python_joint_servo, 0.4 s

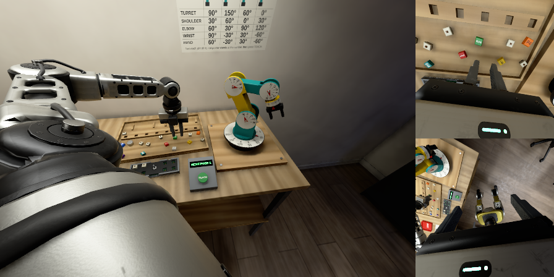R joints 156 -5 -140 47 -12 111 -146, 402 -40 536, 0 0 -100, 0 -100 0, 110. L joints 54 92 -69 102 88 -75 60, 337 489 73, -1 0 -100, 76 -65 0, 25. Torso joints 464. Base. Head 45 43. Camera 99 59 483, 52 52 -68, 71 -71 0
right.servo_j([2.729, -0.084, -2.446, 0.820, -0.214, 1.938, -2.544])
right.gripper.move(0.110)
left.servo_j([0.939, 1.600, -1.206, 1.774, 1.539, -1.312, 1.045])
left.gripper.move(0.025)
torso.move(0.464)
base.move(0.000, 0.000, 0.000)
head.move(0.785, 0.751)

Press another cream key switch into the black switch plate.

right.servo_j([2.730, -0.083, -2.446, 0.824, -0.214, 1.937, -2.544])
left.servo_j([1.059, 1.360, -1.238, 1.494, 1.478, -1.395, 0.950])
